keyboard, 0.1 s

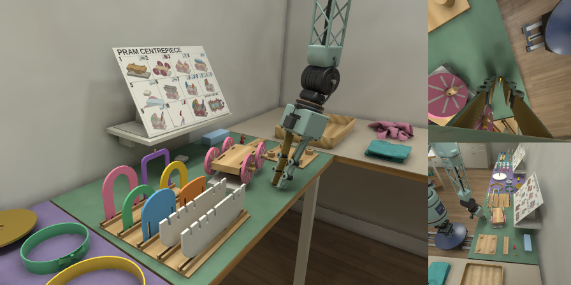R 219 434 846, -31 94 -14, 39 -1 -92, 23. Base. Camera 462, 0 34 94, 100 0 0

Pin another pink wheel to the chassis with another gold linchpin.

-
